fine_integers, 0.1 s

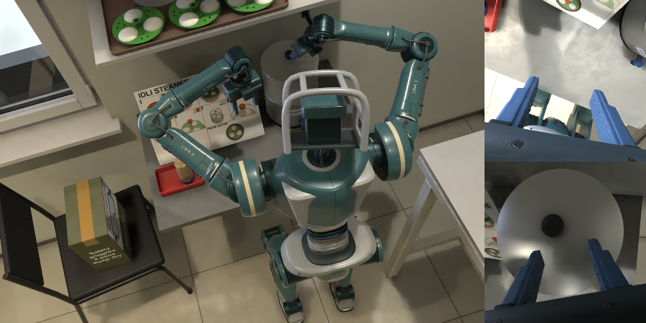R 481 -75 337, 47 19 -86, 37 -93 0, 52. L 338 152 308, 0 0 -100, 26 -97 0, 60. Base. Camera -614 245 1491, 53 -3 -84, -22 -97 -11
48084,-7469,33737,-28876,-5518,-7897,5181,33769,15155,30811,-31150,-4074,31,6014,0,0,0

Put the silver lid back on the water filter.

45339,-11302,34439,-28887,-5517,-7849,5181,33771,15100,30820,-31141,-4073,26,6014,-19,10,0
